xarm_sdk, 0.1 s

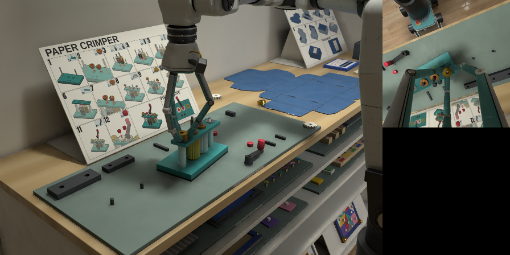R 437 104 106, 0 2 -100, 75 66 1, 19, tips 0 -14 198, 19 6 199, -10 9 198. Base. Camera -152 692 485, 63 -66 -40, -72 -69 -1
arm.set_servo_cartesian([437.1, 104.3, 106.4, 179.4, -0.8, 131.3])
arm.set_gripper_position(91)
arm.move_thumb(0.0, -13.9, 198.1)
arm.move_index(19.3, 5.7, 199.2)
arm.move_middle(-9.9, 8.9, 198.2)
base.move(0.0, 0.0, 0.0)

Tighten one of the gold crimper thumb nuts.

arm.set_servo_cartesian([436.3, 107.0, 107.6, 178.8, -0.9, 126.1])
arm.set_gripper_position(19)
arm.move_thumb(0.0, 7.3, 190.0)
arm.move_index(-16.1, -1.8, 185.2)
arm.move_middle(11.1, -11.1, 186.2)
